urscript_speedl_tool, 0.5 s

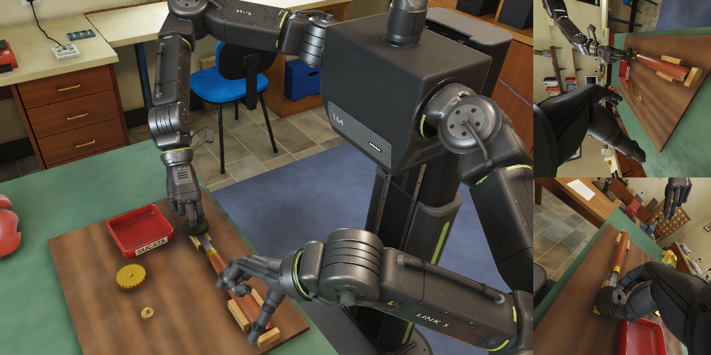R -143 654 691, 0 100 0, 31 0 -95, 21, tips 13 22 104, 20 55 106, 5 55 105, -8 36 47, -18 35 43. L -32 545 385, -58 76 -28, 43 0 -90, 81, tips 13 11 103, 20 -89 104, 5 -90 105, -8 -33 58, -18 -32 55. Base. Camera 723, 1 62 78, 100 -1 0

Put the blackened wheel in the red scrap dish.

speedl(in_tool([-0.004, -0.012, -0.058, 0.02, -0.04, 0.02]), a=5) # right
rq_move(237) # right
set_thumb([0.000, 0.000, 0.000]) # right
set_index([0.000, 0.000, 0.000]) # right
set_middle([0.000, 0.000, 0.000]) # right
set_ring([0.000, 0.000, 0.000]) # right
set_little([0.000, 0.000, 0.000]) # right
speedl(in_tool([0.014, -0.062, 0.007, 0.01, 0.05, -0.01]), a=5) # left
rq_move(15) # left
set_thumb([0.000, -0.009, 0.002]) # left
set_index([0.001, 0.012, 0.002]) # left
set_middle([0.000, 0.011, 0.000]) # left
set_ring([0.000, 0.000, 0.000]) # left
set_little([0.000, -0.002, -0.002]) # left
set_base([0.000, 0.000, 0.000])
